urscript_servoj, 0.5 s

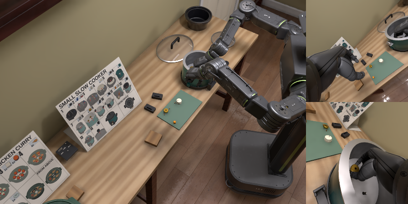R joints 93 40 -106 110 50 -57 85, 545 -77 83, 0 17 -99, 100 8 1, 12, tips 13 23 105, 13 56 105, 6 38 53, -9 36 47, -18 35 43. L joints 129 50 -112 94 107 -61 13, 563 199 320, -1 -1 -100, -87 49 0, 20, tips 13 -17 104, 13 -62 105, 6 -37 62, -9 -34 55, -19 -34 49. Torso joints 733. Base. Camera 568 1144 1399, 12 -59 -80, -98 -19 0
servoj([1.6170, 0.6895, -1.8433, 1.9207, 0.8703, -0.9938, 1.4772]) # right
rq_move(218) # right
set_thumb([0.013, 0.023, 0.105]) # right
set_index([0.013, 0.056, 0.105]) # right
set_middle([0.006, 0.038, 0.053]) # right
set_ring([-0.009, 0.036, 0.047]) # right
set_little([-0.018, 0.035, 0.043]) # right
servoj([2.2490, 0.8686, -1.9589, 1.6430, 1.8707, -1.0560, 0.2284]) # left
rq_move(193) # left
set_thumb([0.013, -0.017, 0.104]) # left
set_index([0.013, -0.062, 0.105]) # left
set_middle([0.006, -0.037, 0.062]) # left
set_ring([-0.009, -0.034, 0.055]) # left
set_little([-0.019, -0.034, 0.049]) # left
set_torso([0.733])
set_base([0.000, 0.000, 0.0000])

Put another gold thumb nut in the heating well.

servoj([1.5956, 0.6835, -1.8518, 1.9076, 0.8536, -0.9896, 1.4770]) # right
rq_move(255) # right
set_thumb([0.014, 0.034, 0.102]) # right
set_index([0.014, 0.045, 0.102]) # right
set_ring([-0.009, 0.035, 0.047]) # right
set_thumb([0.014, -0.016, 0.104]) # left
set_index([0.014, -0.061, 0.105]) # left
set_little([-0.018, -0.034, 0.049]) # left
